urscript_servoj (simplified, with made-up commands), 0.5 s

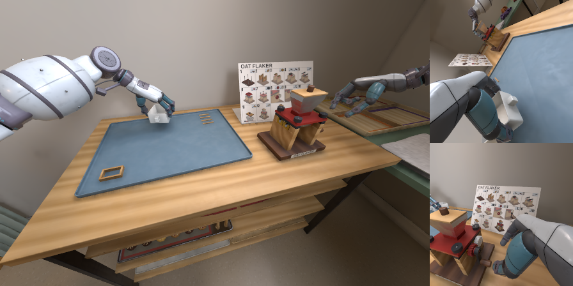R joints 117 81 -70 80 124 -67 -6, 735 -567 151, -7 53 -84, 98 19 5, 26, tips 21 26 153, 22 90 155, 9 54 93. L joints 119 43 -71 77 107 -70 -71, 901 188 91, 34 -3 -94, 8 100 0, 83, tips 21 -7 153, 30 -110 155, 6 -111 155. Torso joints 279. Camera 264 -9 399, 78 -8 -62, -11 -99 0
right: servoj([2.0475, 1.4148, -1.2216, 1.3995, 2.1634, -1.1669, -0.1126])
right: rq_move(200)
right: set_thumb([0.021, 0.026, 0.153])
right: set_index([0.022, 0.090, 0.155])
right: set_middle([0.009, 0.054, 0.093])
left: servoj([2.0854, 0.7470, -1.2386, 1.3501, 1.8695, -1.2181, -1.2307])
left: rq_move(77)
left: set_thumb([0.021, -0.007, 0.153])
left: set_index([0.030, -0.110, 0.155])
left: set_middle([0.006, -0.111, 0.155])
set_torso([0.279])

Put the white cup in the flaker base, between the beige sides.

right: servoj([2.0462, 1.4152, -1.2222, 1.3995, 2.1643, -1.1660, -0.1138])
right: set_thumb([0.021, 0.025, 0.153])
left: servoj([2.0937, 0.7595, -1.2581, 1.4368, 1.8403, -1.1765, -1.1324])
left: rq_move(108)
left: set_thumb([0.022, -0.022, 0.153])
left: set_index([0.030, -0.101, 0.155])
left: set_middle([0.006, -0.105, 0.154])
